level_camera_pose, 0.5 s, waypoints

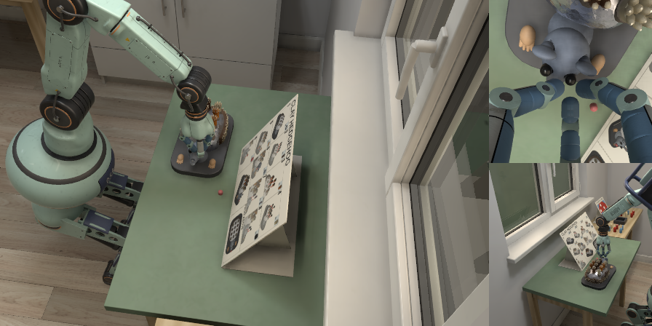R -109 1107 939, 0 100 0, 95 0 -31, 11, tips 0 -16 147, 12 7 147, -9 5 145. Base. Camera 1210, 2 78 63, 100 -2 0
R473777485500600500595500469011t500500500i500500500m500500500 B500500500

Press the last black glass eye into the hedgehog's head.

R473775485500600500595500469009t500505500i498498500m499501501
